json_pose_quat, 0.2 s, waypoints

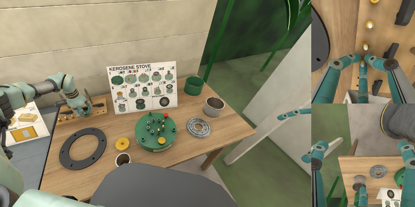R 378 -400 298, 0 0 -100, 1 100 0, 142, tips 0 -82 147, 71 41 147, -71 41 147. L 498 540 47, 0 -1 -100, 35 94 0, 10, tips 0 12 147, 11 -7 148, -12 -7 147. Base. Camera 104 16 640, 68 14 -72, 20 -98 0
{"right": {"position": [0.378, -0.400, 0.298], "rotation": [0.001, -0.004, -1.000, 0.001], "gripper": 0.142, "thumb": [0.000, -0.082, 0.147], "index": [0.071, 0.041, 0.147], "middle": [-0.071, 0.041, 0.147]}, "left": {"position": [0.498, 0.540, 0.047], "rotation": [0.001, 0.180, 0.984, -0.002], "gripper": 0.010, "thumb": [0.000, 0.012, 0.147], "index": [0.011, -0.007, 0.148], "middle": [-0.012, -0.007, 0.147]}, "base": [0.000, 0.000, 0.000]}

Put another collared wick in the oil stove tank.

{"right": {"rotation": [0.001, -0.001, -1.000, 0.000]}, "left": {"position": [0.499, 0.537, 0.070], "rotation": [-0.004, 0.180, 0.984, 0.000], "gripper": 0.000, "thumb": [0.000, 0.002, 0.141], "index": [-0.003, 0.002, 0.138], "middle": [0.002, 0.001, 0.138]}, "base": [0.000, 0.000, -0.001]}
